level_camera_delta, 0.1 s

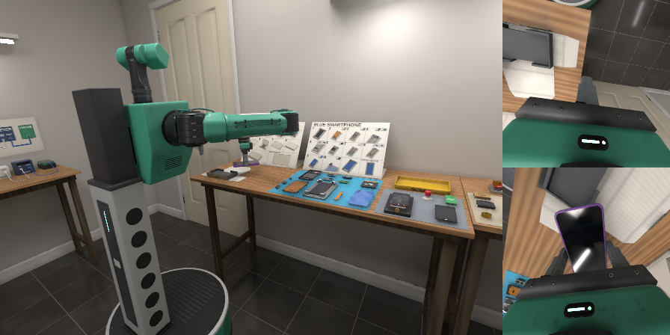R -57 372 1375, 0 100 0, -13 0 99, 74. L -332 327 1503, 0 100 0, -81 0 58, 0. Base. Camera 449, -2 28 96, 100 7 0

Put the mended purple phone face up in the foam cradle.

R472498502500517500498 L500500500500500500501 B500500500
